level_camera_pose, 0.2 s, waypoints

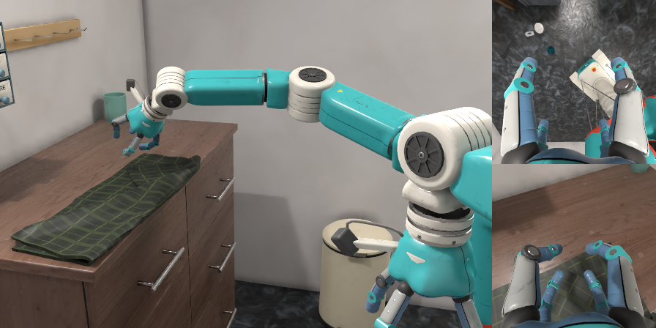R -276 371 1166, -57 68 46, 82 52 24, 50, tips 0 -31 123, 32 0 123, 0 32 123, -31 0 123. L 186 362 445, 0 100 0, -51 0 86, 126, tips 0 73 123, 73 0 123, 0 -73 123, -73 0 123. Camera 1249, 0 35 94, 100 0 0
R431593542443568546582552524050t500500500i500500500m500500500r500500500 L546591361500600500449500586126t500500500i500500500m500500500r500500500

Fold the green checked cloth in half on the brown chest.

R430593538442569543581552527050
